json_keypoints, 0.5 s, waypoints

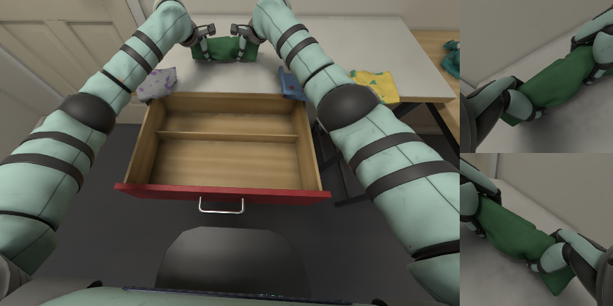R 754 8 864, -1 31 -95, 99 11 2, 6, tips 13 29 105, 18 50 105, 4 47 104. L 741 108 865, 4 -31 -95, -99 -12 -1, 7, tips 13 -30 104, 18 -50 106, 4 -50 105. Base. Head 3 50. Camera 194 4 1244, 43 3 -90, 5 -100 -1
{"right": {"points": [755.5, -29.1, 978.2, 741.1, 6.5, 863.8, 767.4, 9.2, 864.4], "thumb": [12.7, 29.4, 104.9], "index": [18.0, 49.8, 105.5], "middle": [3.8, 47.1, 104.4]}, "left": {"points": [735.8, 144.5, 979.0, 727.8, 106.1, 864.8, 754.5, 109.3, 865.0], "thumb": [12.9, -30.5, 104.3], "index": [17.7, -49.7, 105.6], "middle": [3.7, -50.3, 104.9]}, "base": [0.0, 0.0, 0.000], "head": [0.051, 0.872]}

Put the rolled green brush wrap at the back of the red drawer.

{"right": {"points": [755.6, -29.0, 977.0, 742.0, 6.7, 862.6, 766.3, 9.3, 863.2], "thumb": [13.1, 31.5, 104.6], "index": [18.0, 48.8, 104.6], "middle": [3.8, 47.5, 104.7]}, "left": {"points": [736.0, 144.7, 978.8, 728.9, 106.3, 864.7, 753.6, 109.2, 864.9], "thumb": [13.0, -31.4, 104.8], "index": [17.6, -47.6, 105.1], "middle": [3.7, -50.2, 105.4]}, "base": [0.3, 0.0, 0.000]}
